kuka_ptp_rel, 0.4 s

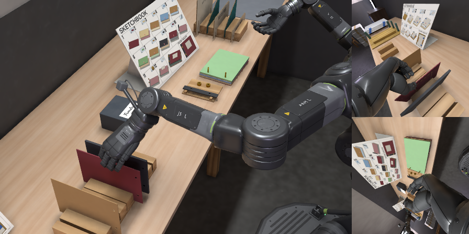R joints 39 22 -14 87 -99 76 -58, 566 -92 256, 24 95 20, 22 14 -96, 24, tips 15 28 124, 21 66 125, 4 66 125, -13 66 121, -28 69 109. L joints 60 95 -68 86 55 -67 108, 367 729 194, 37 2 -93, 15 -99 4, 18, tips 15 -30 124, 21 -64 125, 4 -63 125, -12 -64 122, -27 -67 109. Torso joints 382. Base. Camera -339 1087 1016, 58 -48 -66, -64 -77 0

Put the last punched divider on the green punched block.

R: GRIP(23.7)
L: PTP_REL {A1 -2.28, A2 -2.24, A3 -0.81, A4 -14.63, A5 -3.45, A6 8.99, A7 -0.88}
L: GRIP(17.4)
